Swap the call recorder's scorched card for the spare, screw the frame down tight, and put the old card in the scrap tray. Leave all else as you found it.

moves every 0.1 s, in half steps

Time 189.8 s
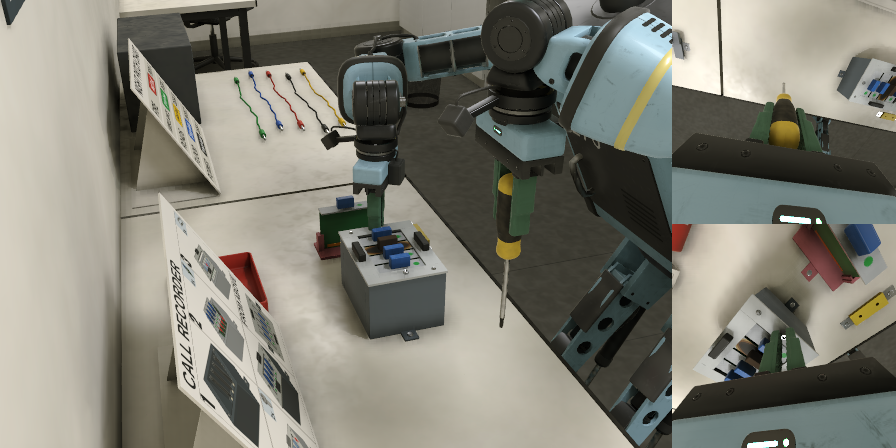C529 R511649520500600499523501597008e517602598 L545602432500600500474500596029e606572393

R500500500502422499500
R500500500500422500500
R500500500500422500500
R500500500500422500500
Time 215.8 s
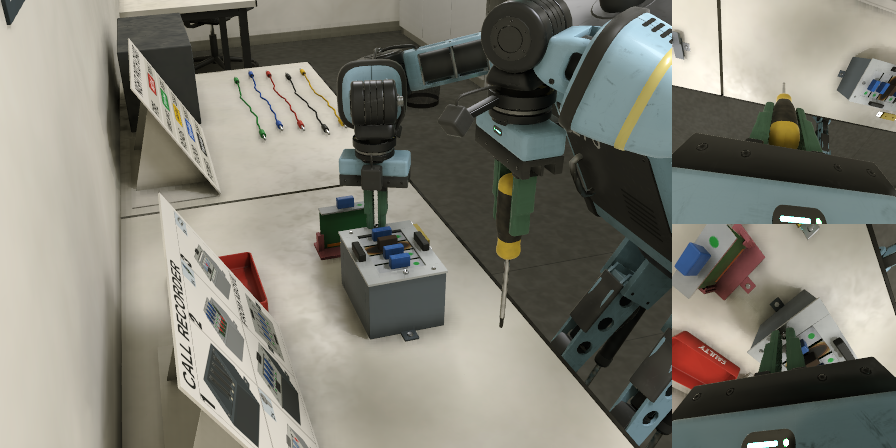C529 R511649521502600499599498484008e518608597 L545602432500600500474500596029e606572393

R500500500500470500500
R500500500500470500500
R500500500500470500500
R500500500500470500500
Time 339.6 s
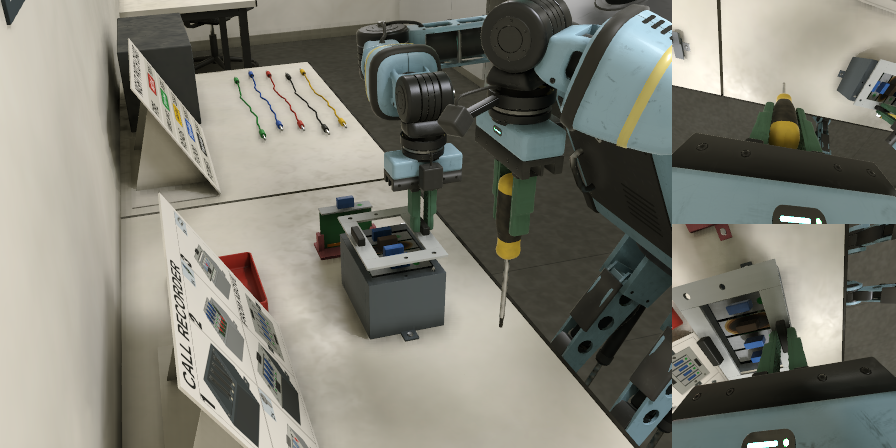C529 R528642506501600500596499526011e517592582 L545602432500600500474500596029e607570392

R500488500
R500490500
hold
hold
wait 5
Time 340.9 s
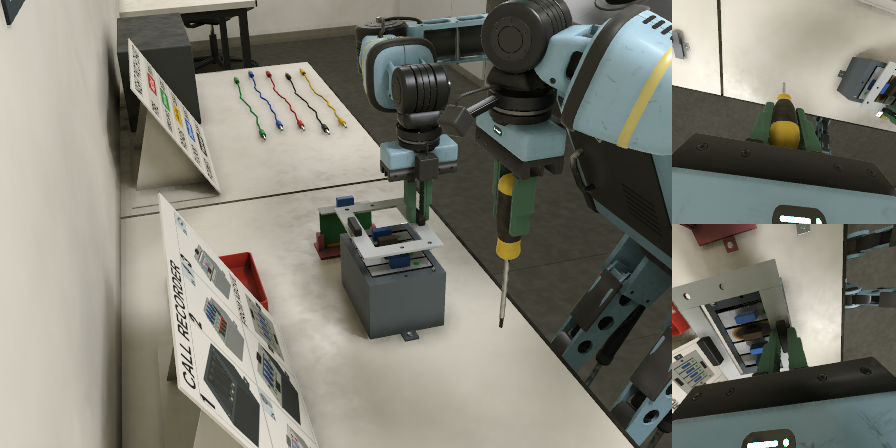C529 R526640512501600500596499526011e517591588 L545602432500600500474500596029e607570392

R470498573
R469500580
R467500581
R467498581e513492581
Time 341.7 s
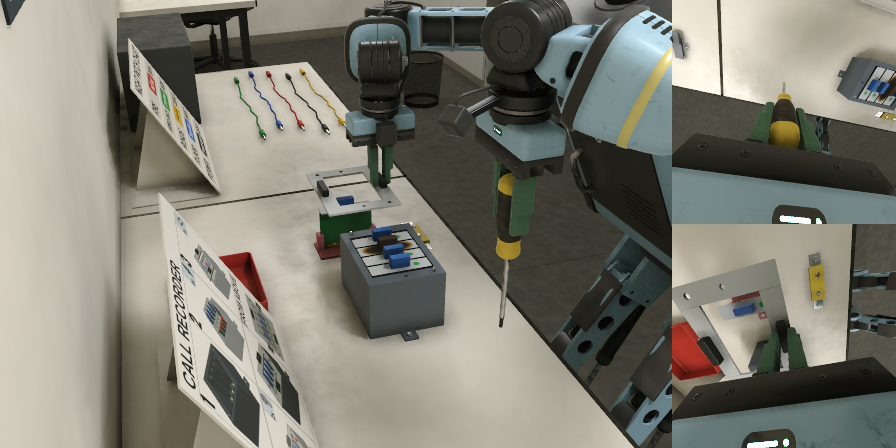C529 R513640547500600500596500526011e523590624 L545602432500600500474500596029e607571392

R469500580
R466498579
R463496581
R463498581e534492555
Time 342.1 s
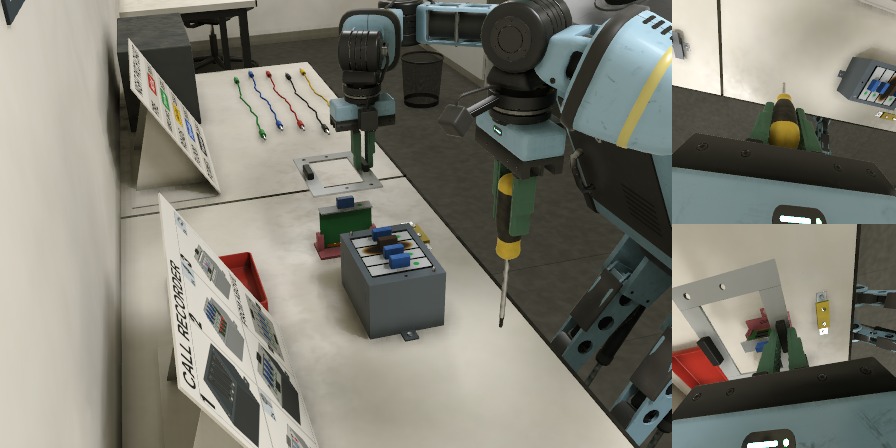C529 R505640565500600500596499526011e530591638 L545602432500600500474500596029e607571392

R464498578
R466496579
R468500579
R471516575
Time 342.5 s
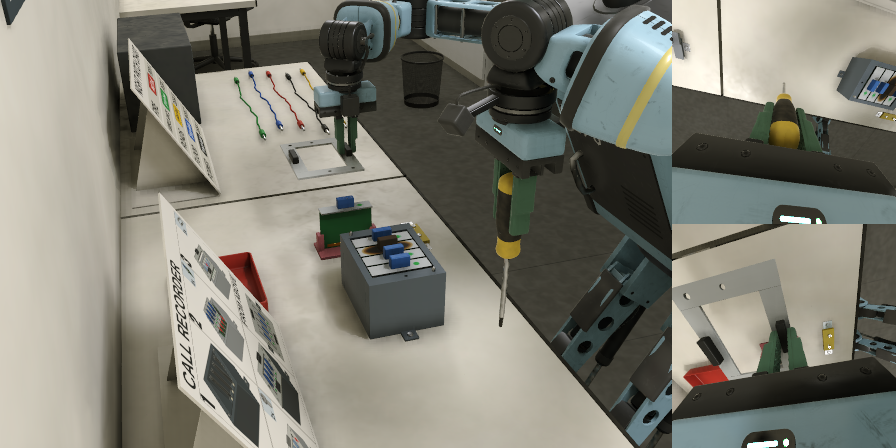C529 R499640581500600500596499526011e538590648 L545601432500600500474500596029e607571392

R479544552
R486570528e513516510
R496582510
R500586504
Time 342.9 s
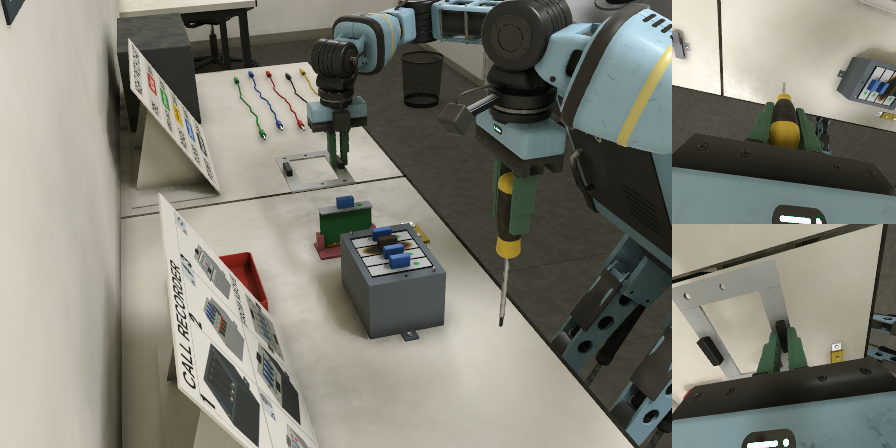C529 R494653591501600501596499526011e542593651 L545601432500600500474500596029e607570393

R503584501
R502568499
R499552498
R499538498
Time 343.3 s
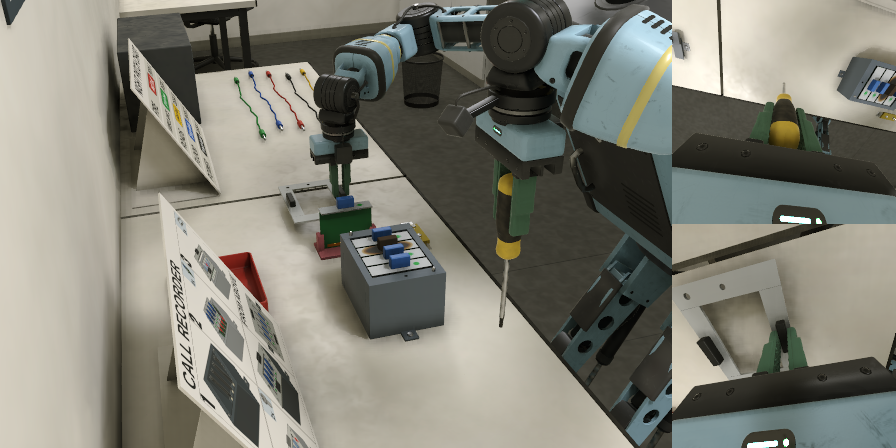C529 R495668591501600501596499526011e541599650 L545602432500600500474500596029e607570392

R500520500
hold
hold
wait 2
R500500500
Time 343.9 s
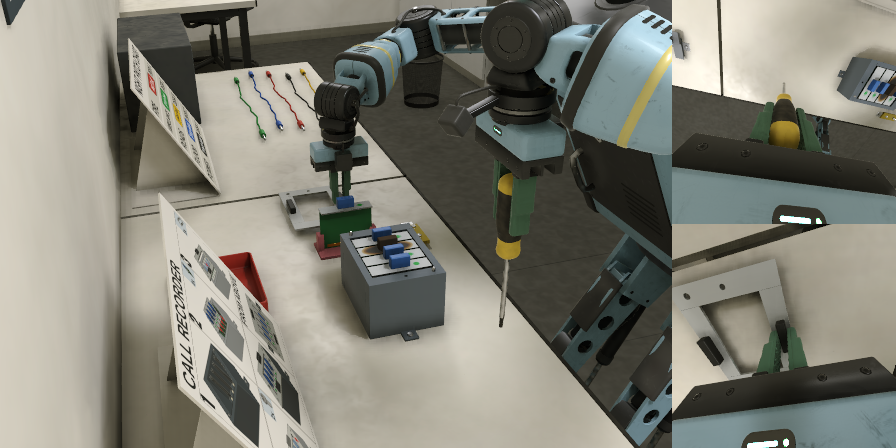C529 R495672591500600501596499526011e541600650 L545602432500600500474500596029e607570392

R502502499
R502504499
R500504500
hold
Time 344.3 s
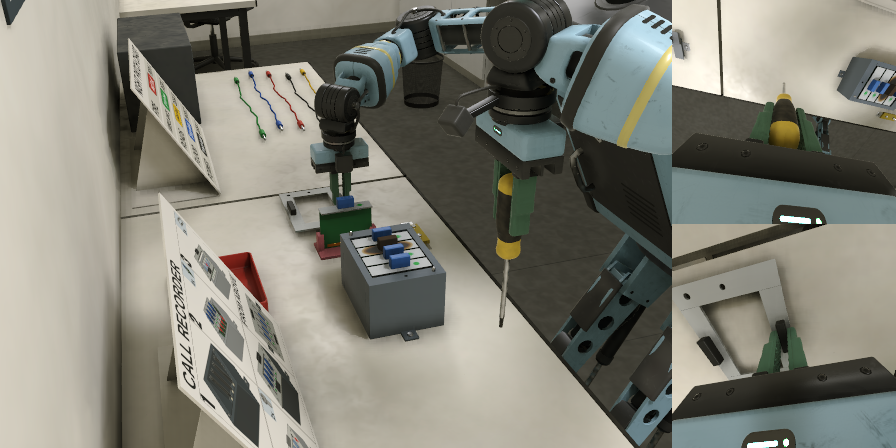C529 R495673591500600501596499526011e541600650 L545602432500600500474500596029e607570392

R500502500
R500502500
R500502500
R500502500
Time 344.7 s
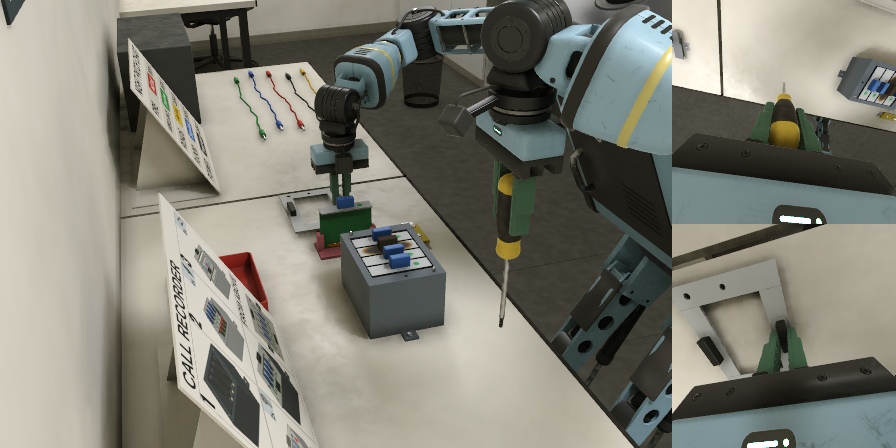C529 R495673591500600501596499526011e541601650 L545602432500600500474500596029e607570392

R498504501
hold
R500502500
R502502499
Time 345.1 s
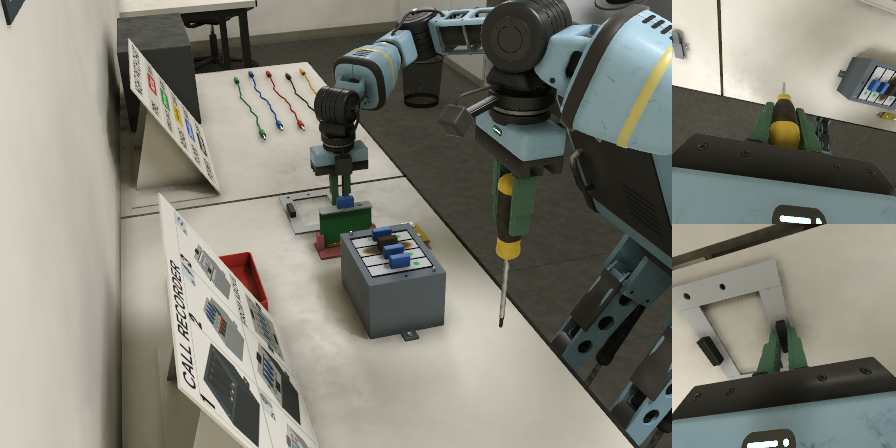C529 R495674591500600501596499526011e541601650 L545602432500600500474500596029e607570392

R502502499
R500502500
R500504500
R500506500
R500500500
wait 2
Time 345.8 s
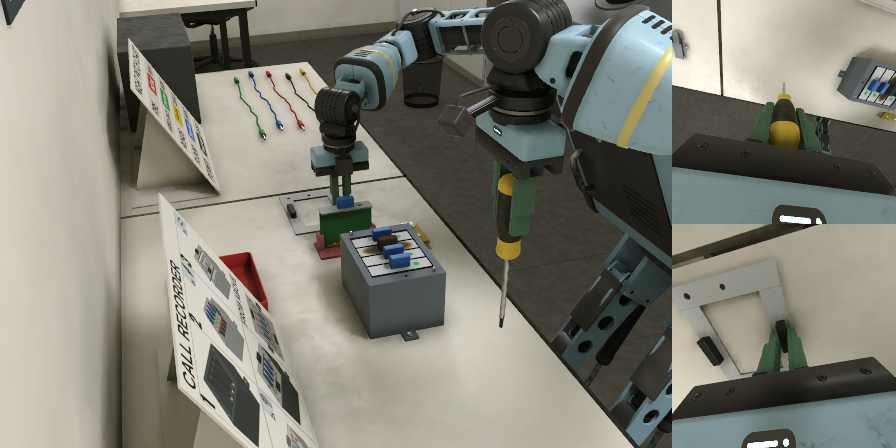C529 R495674591500600500596499526011e541601650 L545602432500600500474500596029e607570392

hold
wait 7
R500500500500500500517
hold
hold
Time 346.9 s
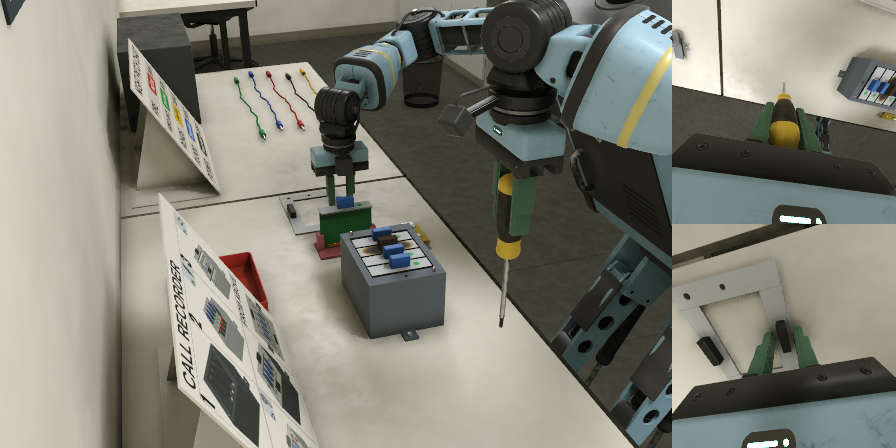C529 R495674591501600500596499526027e541601650 L545602432500600500474500596029e607570392

hold
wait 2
R500486500
R500468500500498500500
R500448500500496500500
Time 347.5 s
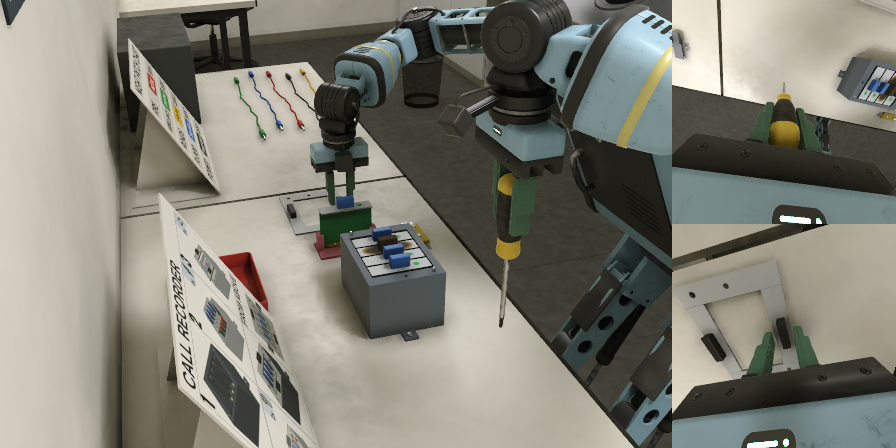C529 R495671591500600500596500527028e542600650 L545602432500600500474500596029e607570392

R501436497500492500500
R501426493500484500500
R503422488500476500500
R503420486500470500500
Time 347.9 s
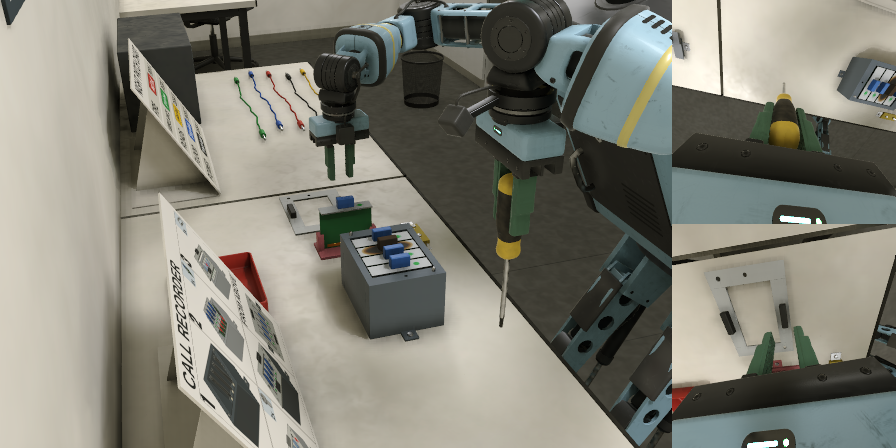C529 R495655589500600500592500538028e542595651 L545602432500600500474500596029e607570392

R504422483500468500500
R506436474500470500500
R510452461502470499492e477480477
R512474447501470497500
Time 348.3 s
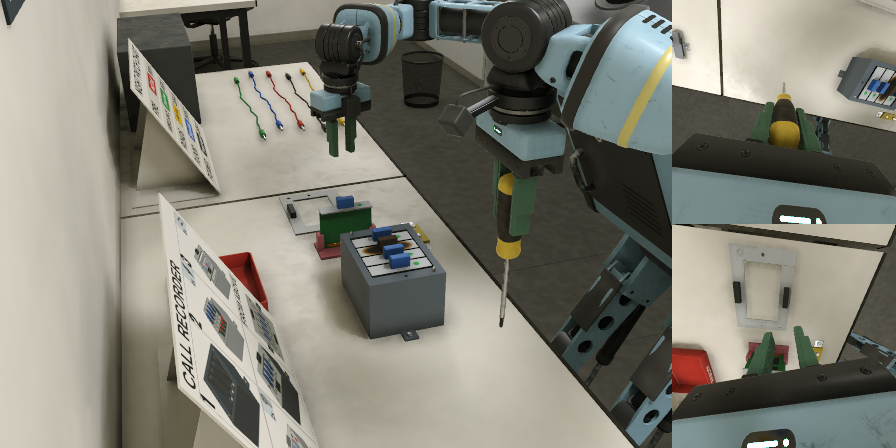C529 R496642585500600500583500556028e539591648 L545602432500600500474500596029e607570393

R515490437499470498500
R517498432500470500500
R518500429500468500500
R518500429500470500500
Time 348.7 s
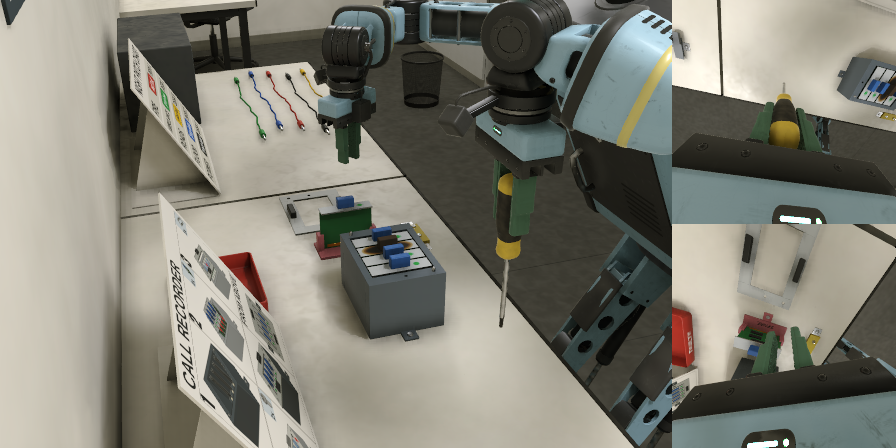C529 R500640568500600501564499576020e531591639 L545602432500600500474500596029e607570393

R518500429500470500500
R517500428500468500500
R516500430500470500500e472494444
R515498428500470500500
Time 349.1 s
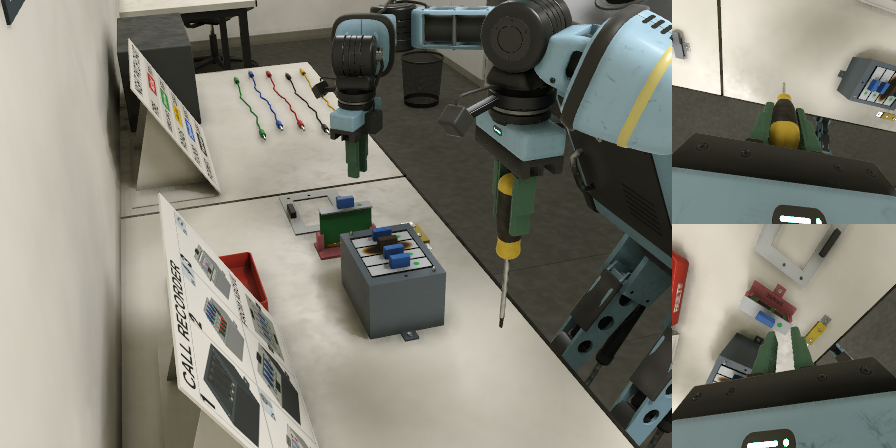C529 R504640553500600501545499589020e524591627 L545602432500600500474500596029e607570393

R519496427500470500500
R519498427500470500500
R517498428498470501500
R518498429498470501500
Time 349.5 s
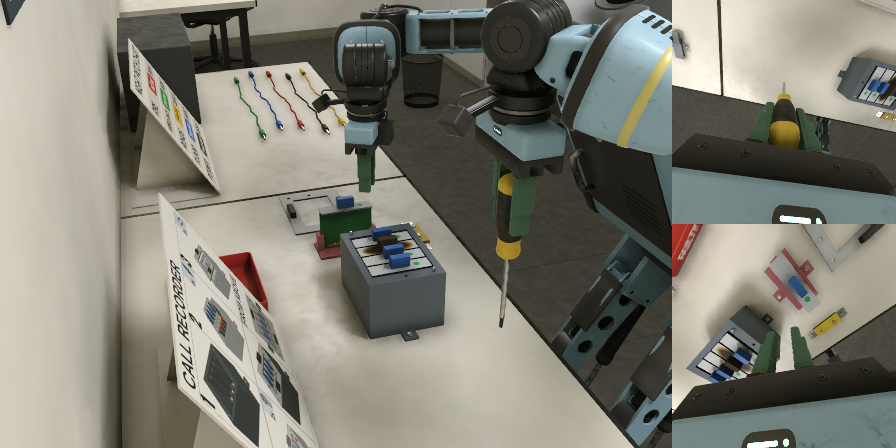C529 R507639538500600501526499597020e519591612 L545602432500600500474500596029e607570392

R518498429500468500500
R517500428500468500500
R516500426500470500500
R516498426500470500500
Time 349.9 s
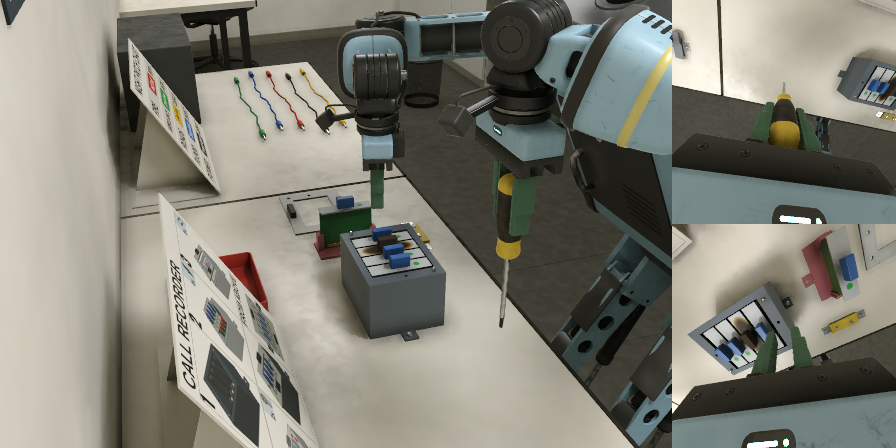C529 R512639520500600501499499600020e517591597 L545602432500600500474500596029e607570393

R516498430498470501500
R514506442498472501500
R511518454500476500500
R507528475500482500500
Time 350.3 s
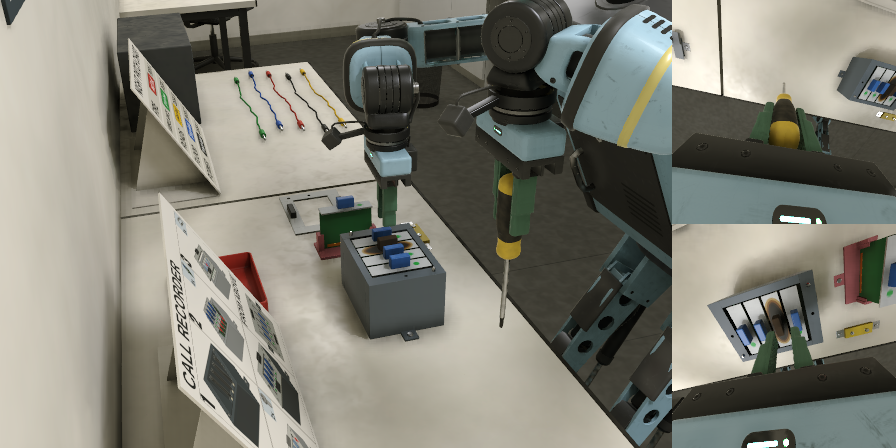C529 R515640507499600501478499598020e517591584 L545602432500600500474500596029e607570392

R501532493500488500500
R498520501
hold
R501500502
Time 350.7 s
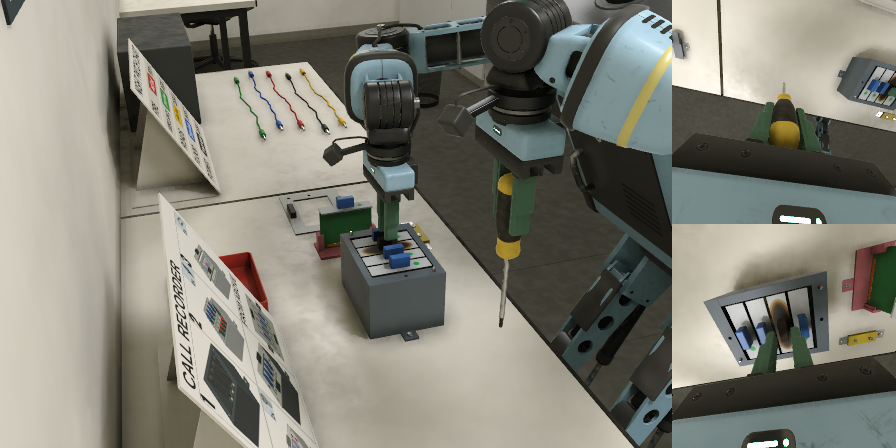C529 R515645506499600501473499596020e518593583 L545602432500600500474500596029e607570392

hold
hold
hold
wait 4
R499504498
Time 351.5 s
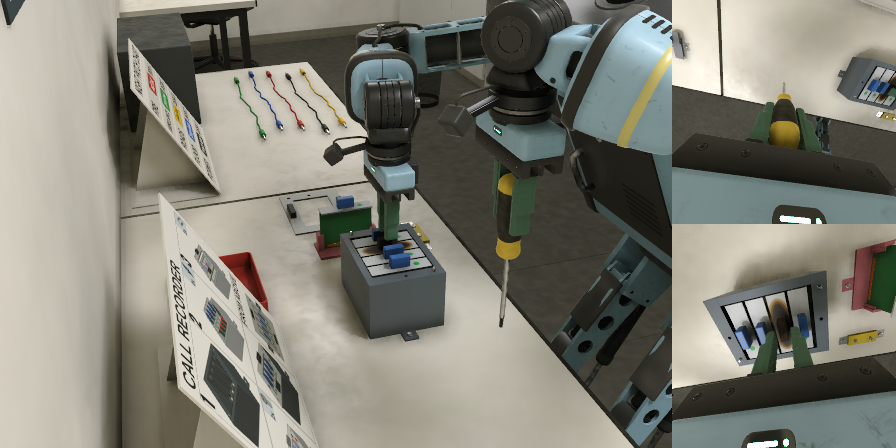C529 R515645506499600501473499596020e518594583 L545602432500600500474500596029e607570392

R499506498497500499500
R501508497
R499510498500502500500
R499512498
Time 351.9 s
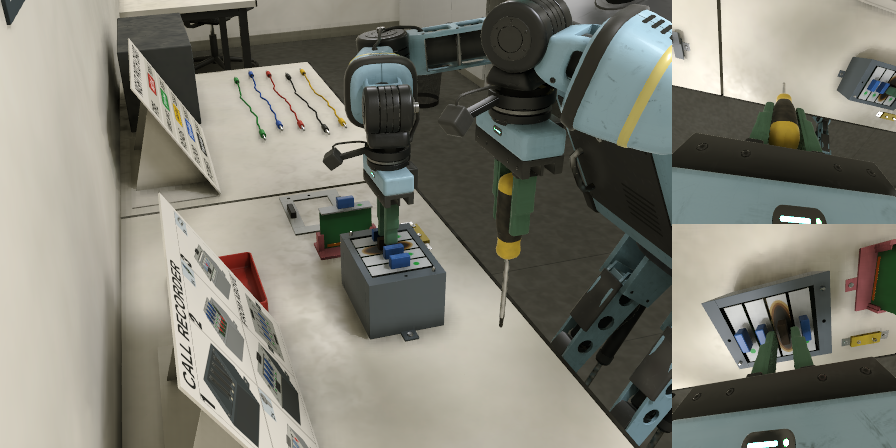C529 R515647506500600500474500596020e518595583 L545602432500600500474500596029e607570392

R499512498
R500512500
R500512500
R501510502
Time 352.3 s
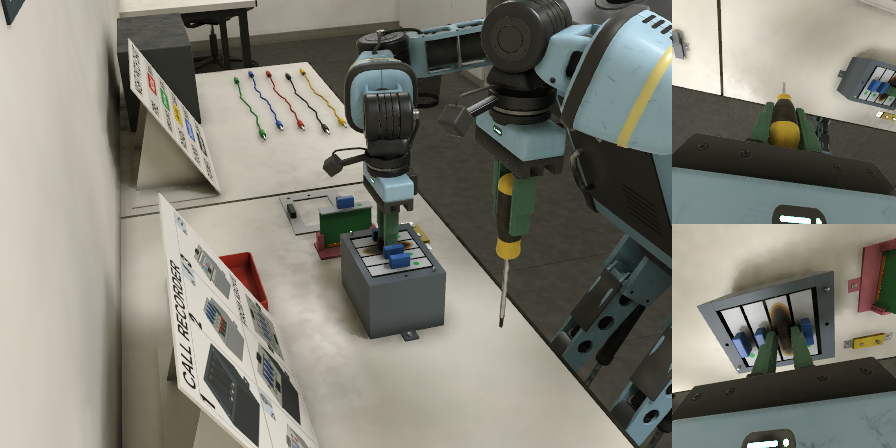C529 R515650506500600500474500597020e518596583 L545602432500600500474500596029e607570392

R501506502
R500502500
hold
R500500500
hold
R500500500500500500480
hold
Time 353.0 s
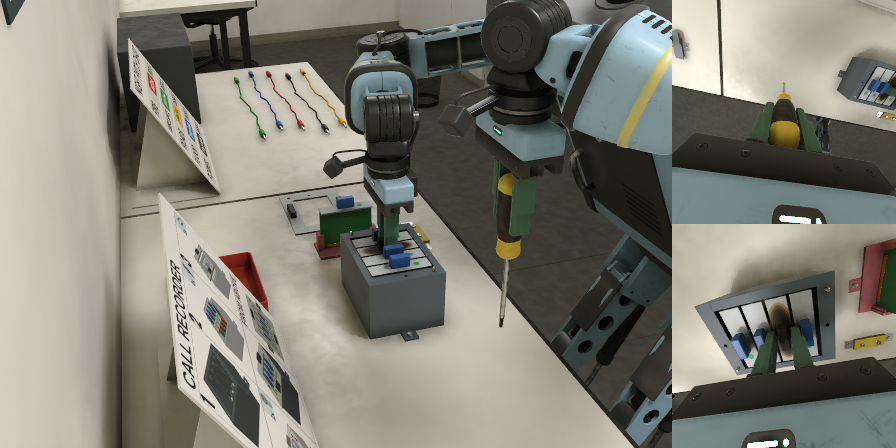C529 R515650506500600500474500597020e518596583 L545602432500600500474500596029e607570392

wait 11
R499498498
R499496498
R499494498
R499492498
R499488498
R499486498
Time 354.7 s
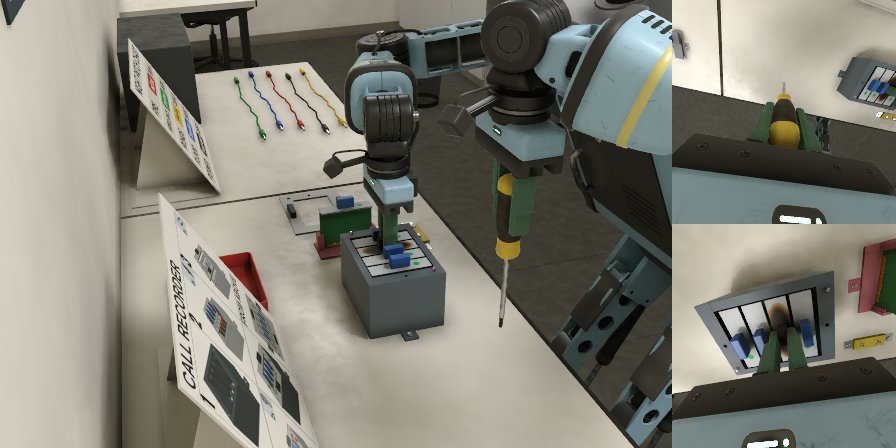C529 R515650506500600500474500597011e518596583 L545602432500600500474500596029e607570392

R499484498
R499492498
R499492498
R499492498
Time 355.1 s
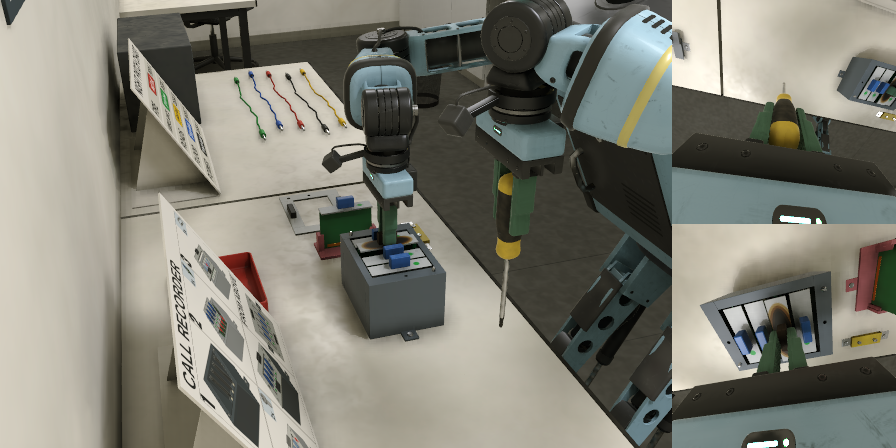C529 R515647506500600501474499596011e518595583 L545602432500600500474500596029e607570392

R499490498
R499488498
R500488500
R500490500
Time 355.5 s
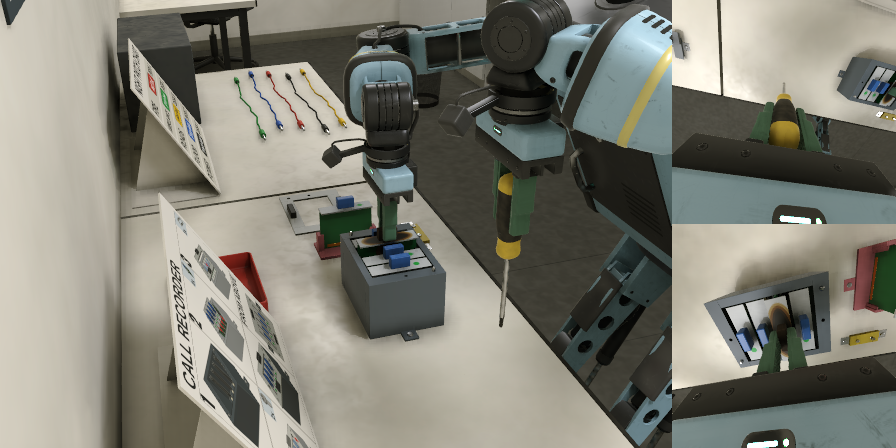C529 R515645506500600501474499596011e518594583 L545602432500600500474500596029e607570392

hold
hold
hold
R499492498
R499484498
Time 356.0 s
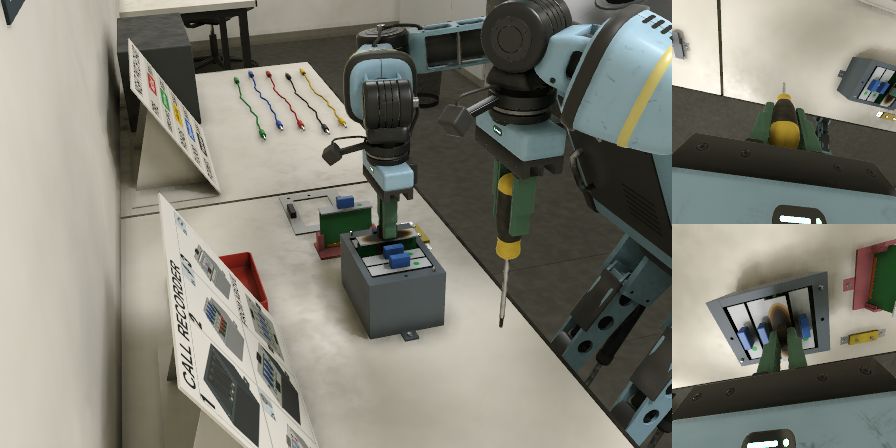C529 R515644506500600501474499596011e518593583 L545602432500600500474500596029e607570392

R500476500
R500472500
R500468500
R500466500
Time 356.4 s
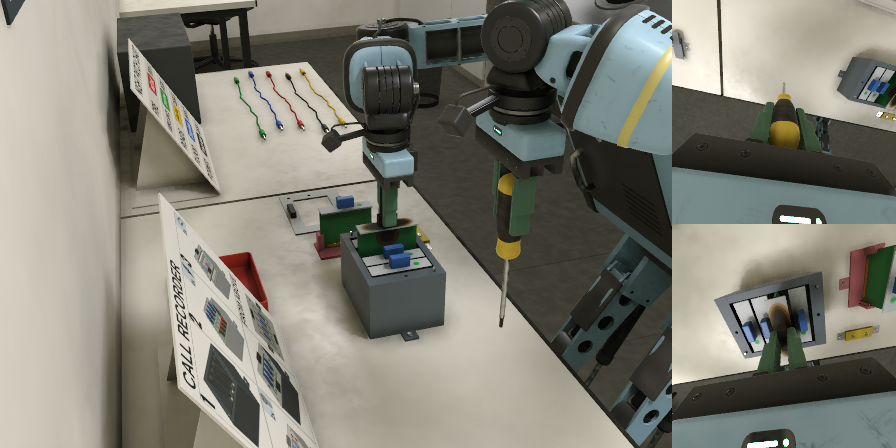C529 R515638506500600501474499596011e517590583 L545602432500600500474500596029e607570392

R500466500
R500466500
R500466500
R500466500
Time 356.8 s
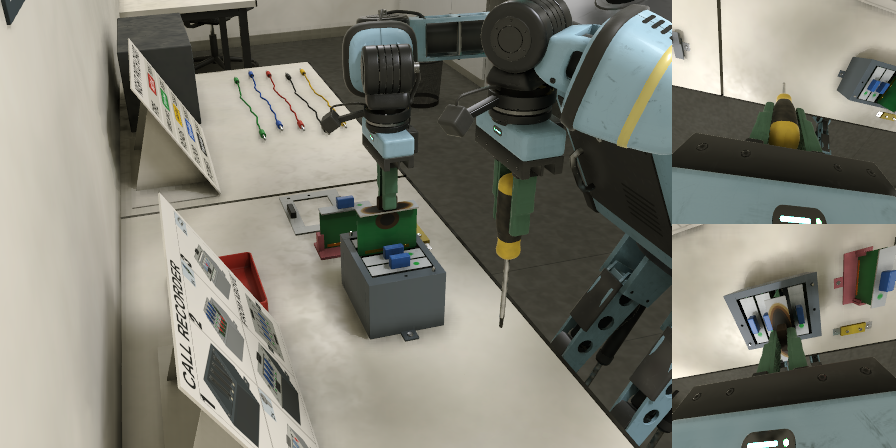C529 R515632506500600500474500596011e517586583 L545602432500600500474500596029e607570392

R500466500
R501468502
R501472502
R500476500
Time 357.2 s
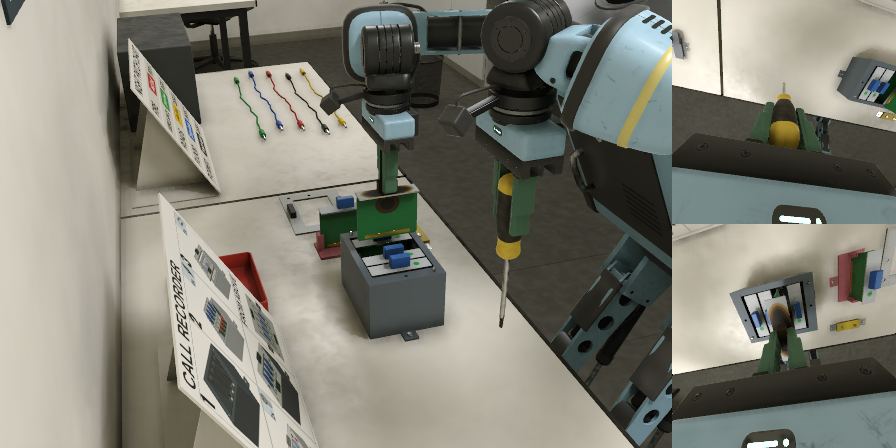C529 R515624506500600500474500597011e517583582 L545602432500600500474500596029e607570392

R501486497
hold
R500500500
hold
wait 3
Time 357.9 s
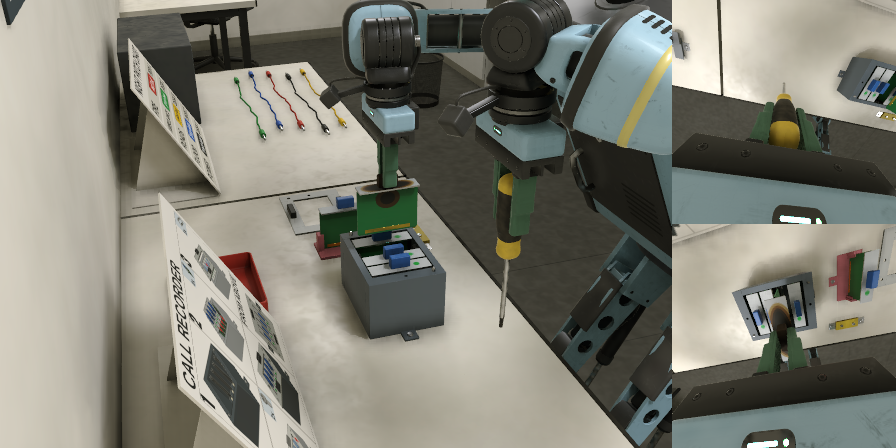C529 R515622506500600500474500596011e518582582 L545602432500600500474500596029e607570392

R492500501496504502500
R484498503493508503500e499494518
R476498506489514505500
R469496509488520507500
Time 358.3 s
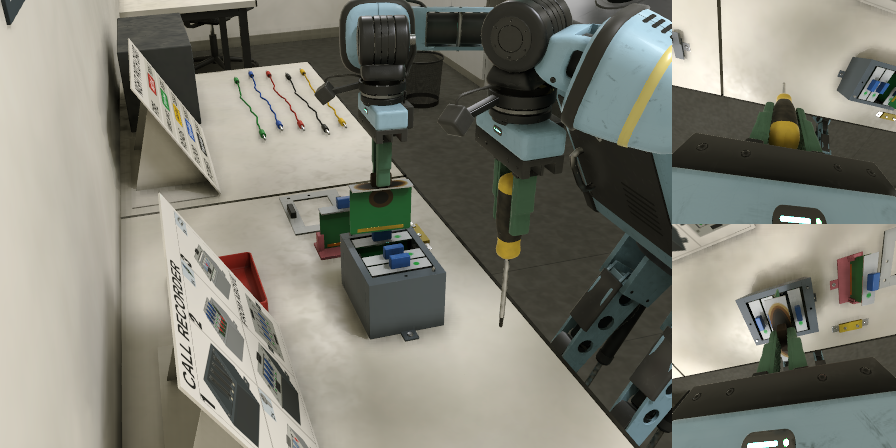C529 R511622506497600496480504598011e517581585 L545601432500600500474500596029e607570392

R465496510486522508500
R459494511484524509500
R457494512482526510500
R459492511482524510500
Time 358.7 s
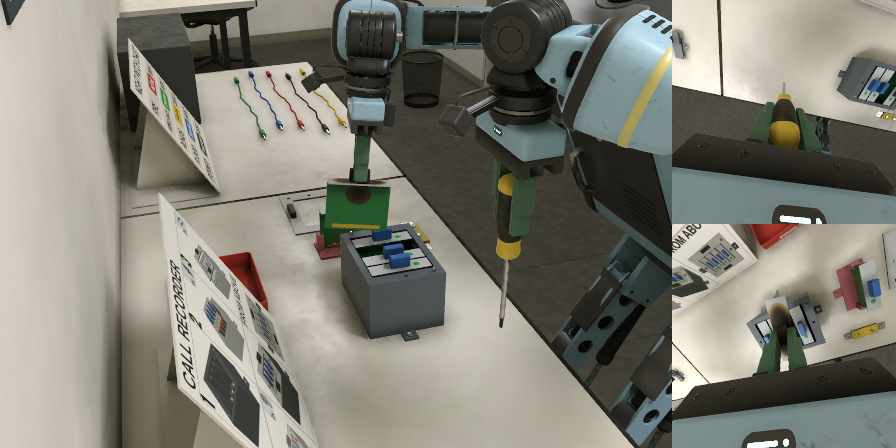C529 R504621508490599487495513599011e517582593 L545602432500600500474500596029e607570392

R459492511482524510500
R458494513484526509500
R458494513484526509500
R457494512482524510500
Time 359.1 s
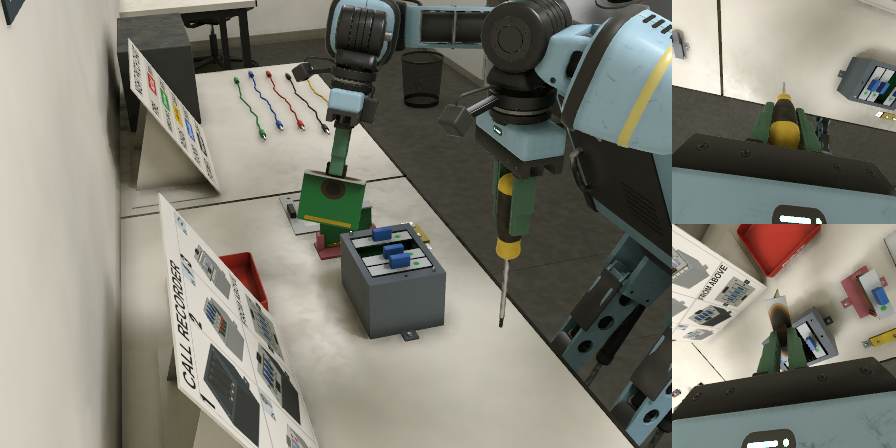C529 R494619512478595476515527595011e517584600 L545602432500600500474500596029e607570392

R455494511482524510500
R455492512482526510500
R457494512484526509500
R457498512484524509500
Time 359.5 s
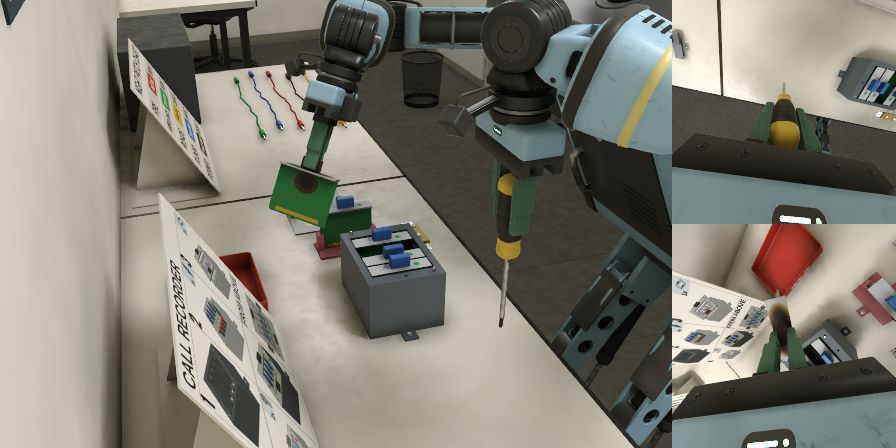C529 R484618514466589470530541586011e518586605 L545602432500600500474500596029e607570392

R456504510482524510500
R457510507482526510500
R458518503482526510500
R458528498484526509500
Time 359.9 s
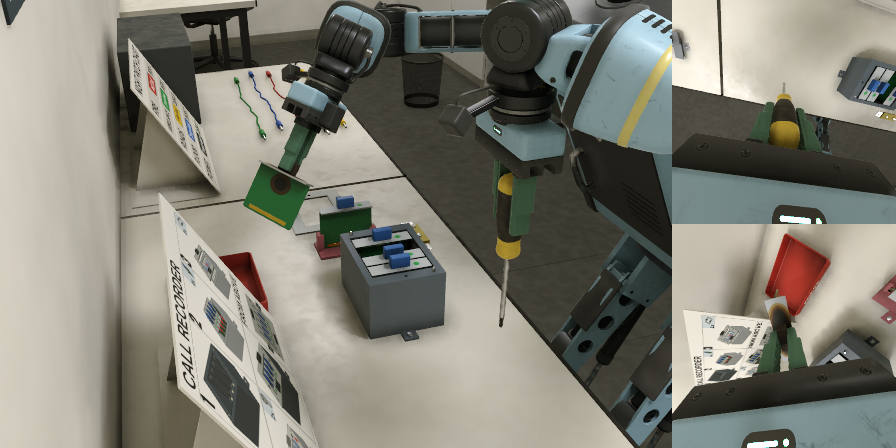C529 R474620516454582466542554573011e518590608 L545601432500600500474500596029e607570392

R460536497485526511500
R461540495483524511500
R461542495482524510500
R462540497482524510500
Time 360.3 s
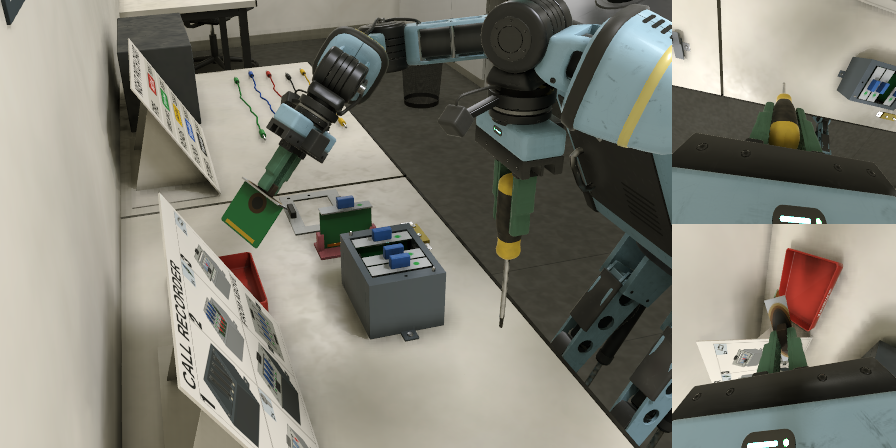C529 R465629515442574466551565556011e519597607 L545602432500600500474500596029e607570392

R462540497482526510500
R461542495482526510500
R461542495482526510500
R464542496484526509500
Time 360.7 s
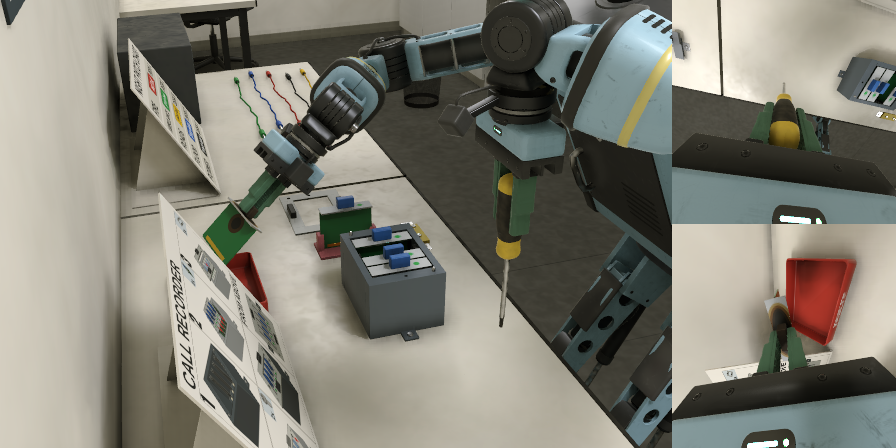C529 R457637514432566469555574539011e520606604 L545602432500600500474500596029e607570392

R463544494485524511500
R463550494485524511500
R472560496488518507500
R482564499493510503500
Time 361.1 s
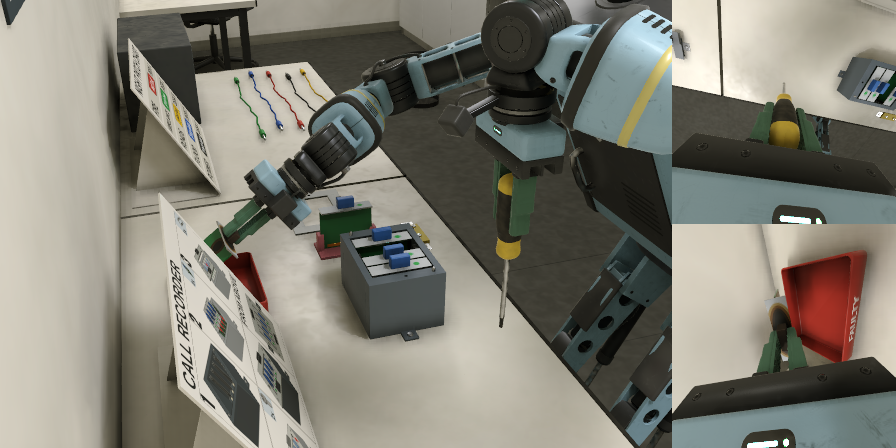C529 R449649513422558476554582519011e522615597 L545602432500600500474500596029e607570392

R490556498496504502500e507524486
R495540498e501506491
R497520499
hold
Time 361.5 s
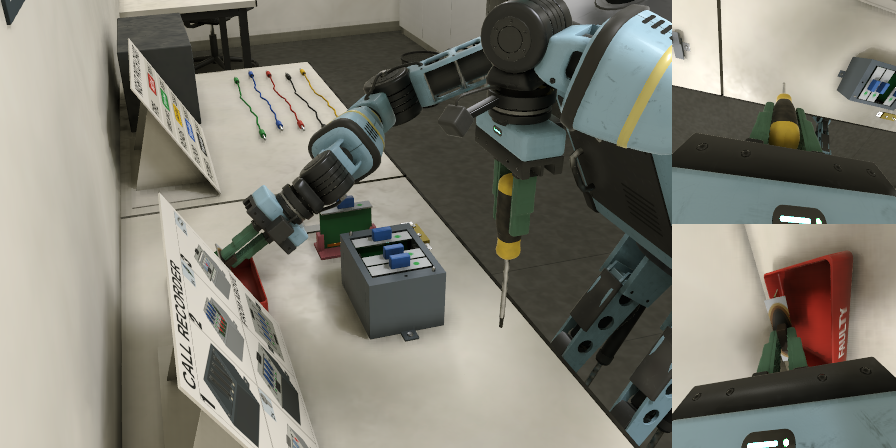C529 R447659513421557476554582516011e523618595 L545602432500600500474500596029e607570392

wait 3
R500500500
hold
hold
R500502500
R500506500
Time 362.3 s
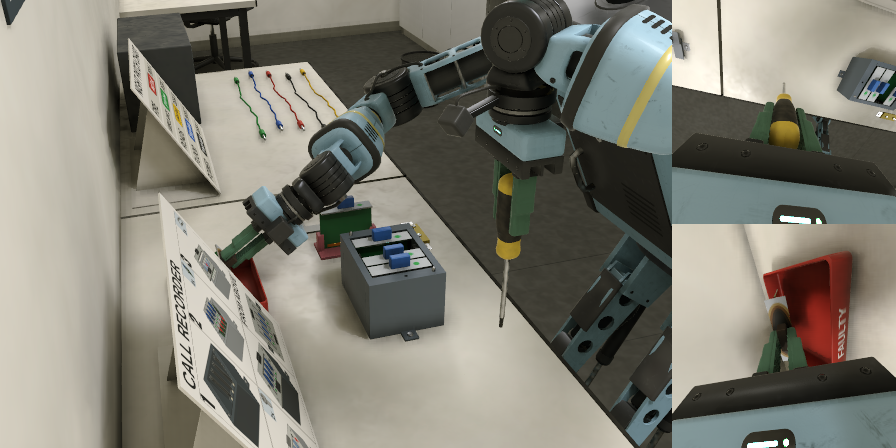C529 R447659513421557476554582516011e523618595 L545602432500600500474500596029e607570392

R500508500e497496499
R498508501
R496508502
R498510501e499496498
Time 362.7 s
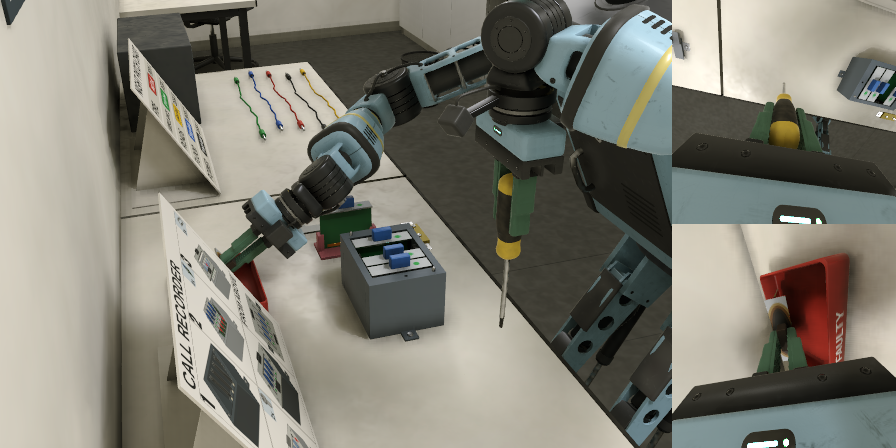C529 R447661513421557476554582516011e523618595 L545602432500600500474500596029e607570392

R500508500
R500504500
R500504500
R498502501
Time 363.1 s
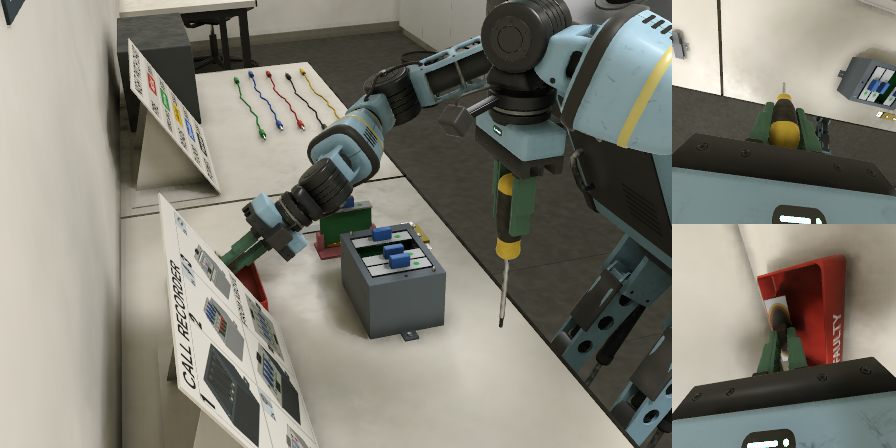C529 R447662513421557476554582516011e523617594 L545602432500600500474500596029e607570392

R500504500
R502504499e497496499
R502502499
R500502500
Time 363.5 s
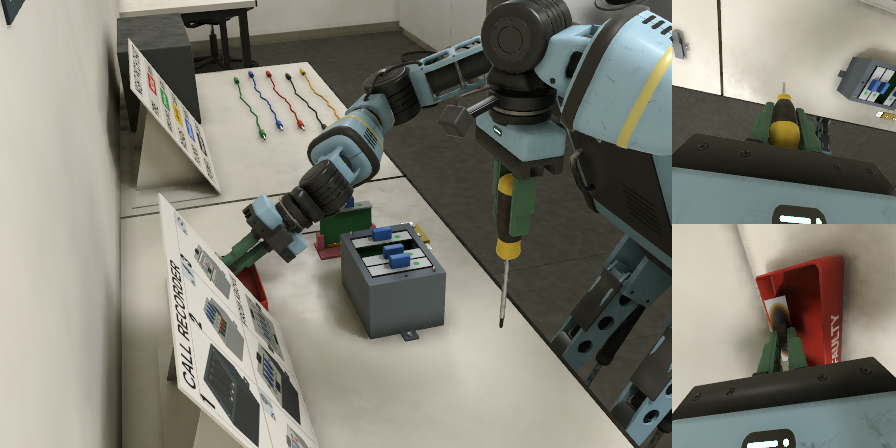C529 R447663513421556476554583516011e522617594 L545602432500600500474500596029e607571392

R500504500
hold
R500500500
hold
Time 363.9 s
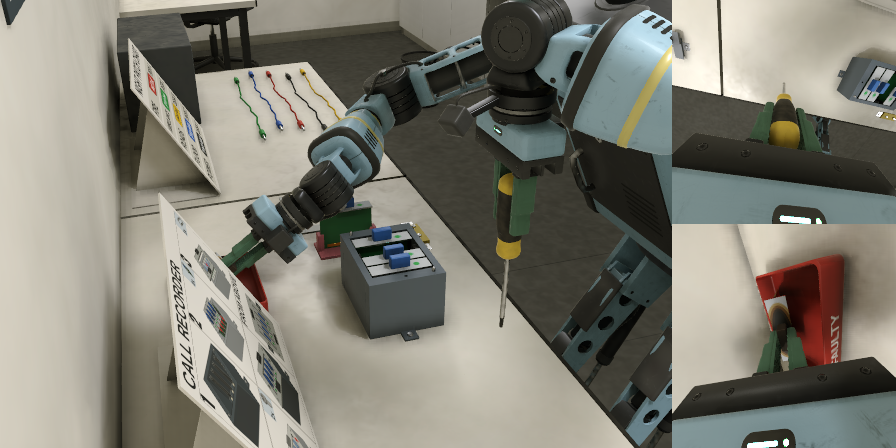C529 R447663513421556476554583516011e522617594 L545602432500600500474500596029e607570392

hold
hold
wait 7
R500500500500500500521
hold
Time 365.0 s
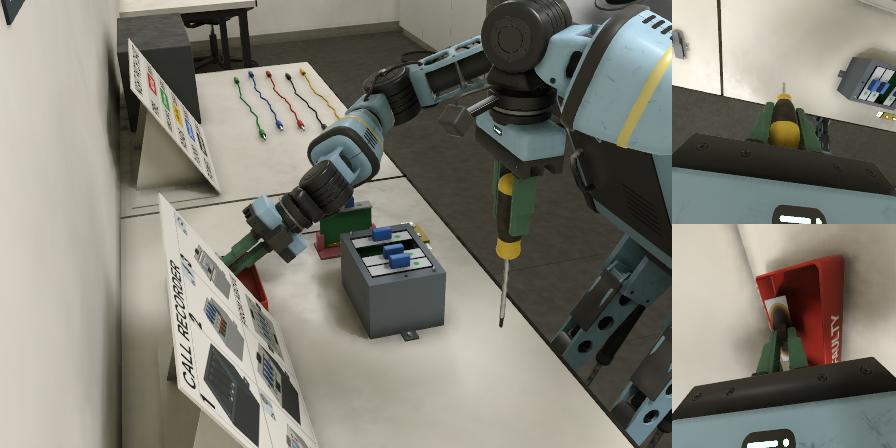C529 R447663513421556476554583516012e522617594 L545602432500600500474500596029e607570392

hold
hold
hold
hold
R515490505
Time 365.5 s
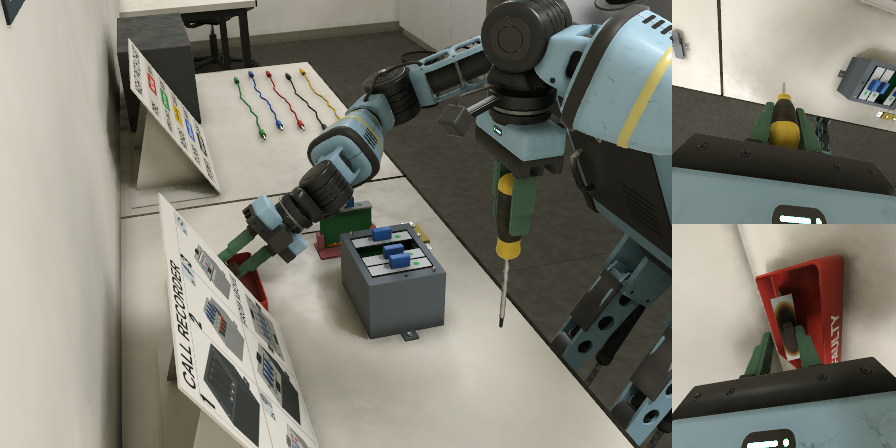C529 R447663513421556476554583517032e522617594 L545602432500600500474500596029e607570392

R528478510
R537466515504494498500
R539460516508488494500
R530462515512482493500
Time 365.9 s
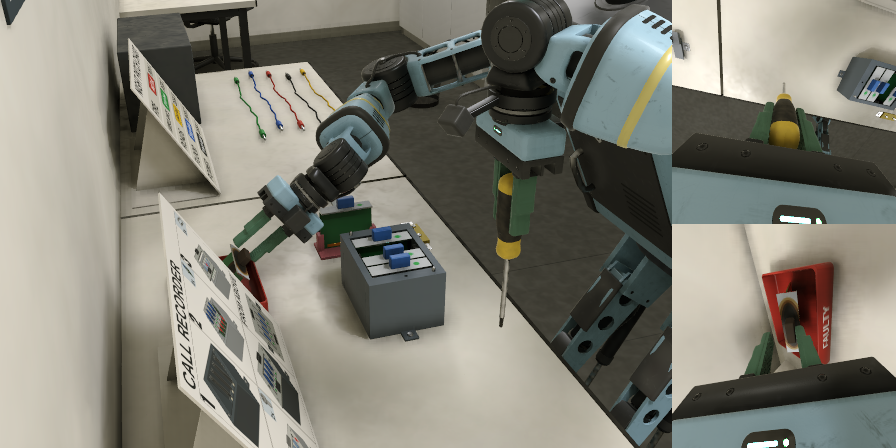C529 R455655516424559474555580523032e522613602 L545601432500600500474500596029e607570392

R521468513516476491500
R516468513518474490500
R516466513518474490500
R516466513518474490500
